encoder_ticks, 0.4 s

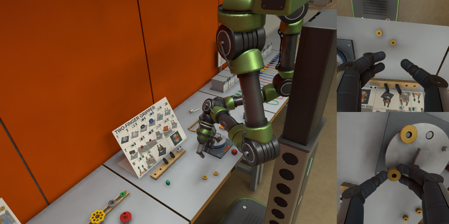R joints -36 -11 89 -12 -40 -160, 375 -20 878, -1 0 -100, -92 -39 1, 16, tips 0 -17 145, 12 17 146, -12 17 146. L joints -30 -30 122 -36 -110 -67, 241 199 991, 0 0 -100, 0 100 0, 27, tips 0 23 145, 12 -21 146, -12 -22 147. Torso joints 844. Base. Camera -292 983 1883, 57 -60 -56, -76 -64 -10
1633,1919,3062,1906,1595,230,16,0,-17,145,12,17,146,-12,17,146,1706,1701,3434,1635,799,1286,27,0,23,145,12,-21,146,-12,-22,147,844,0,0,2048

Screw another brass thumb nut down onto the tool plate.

1601,1928,3053,1765,1538,463,1,0,-9,142,12,10,143,-12,10,144,1706,1701,3434,1635,799,1285,27,0,23,145,12,-21,146,-12,-22,147,844,0,0,2048
